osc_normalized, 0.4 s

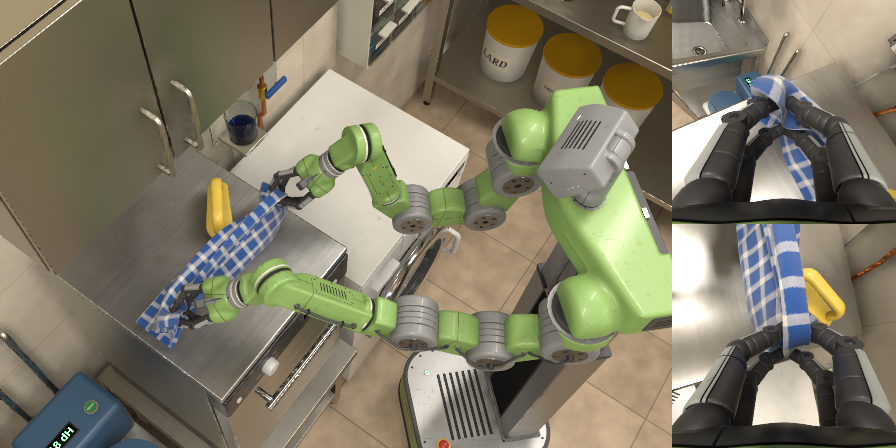R 600 -237 1328, 68 -1 -73, 48 -74 47, 1, tips 18 1 146, 18 17 145, -18 9 148, -18 -5 148. L 840 7 1328, 78 -15 -61, 12 -92 38, 0, tips 19 7 147, 18 -8 149, -18 -5 148, -18 5 148. Camera 664 680 2802, -10 -49 -87, -99 16 3

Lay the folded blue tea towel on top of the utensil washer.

[-0.232, 0.238, -0.208, 0.081, 0.010, 0.032, 1.00, 0.000, 0.000, 0.000, 0.000, 0.000, 0.000, 0.000, 0.000, 0.000, 0.000, 0.000, 0.000, -0.241, 0.237, -0.199, 0.059, 0.236, 0.000, 1.00, 0.000, 0.000, 0.000, 0.000, 0.000, 0.000, 0.000, 0.000, 0.000, 0.000, 0.000, 0.000]
